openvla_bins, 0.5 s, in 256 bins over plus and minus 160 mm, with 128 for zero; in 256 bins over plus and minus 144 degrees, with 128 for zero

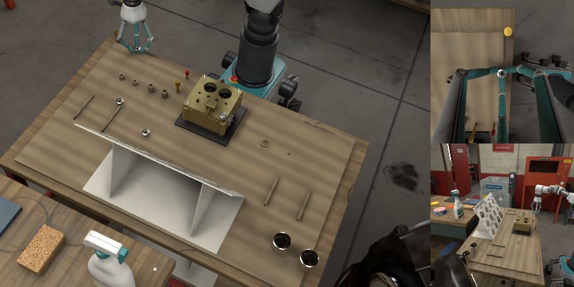R -268 -326 1679, -6 56 83, 82 -44 36, 18, tips 0 -16 199, 13 7 199, -13 7 199. Base. Camera 1250, 7 -56 -83

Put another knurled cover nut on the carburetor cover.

136 126 114 128 124 122 4 128 130 127 125 127 127 130 127 127 128 128 128
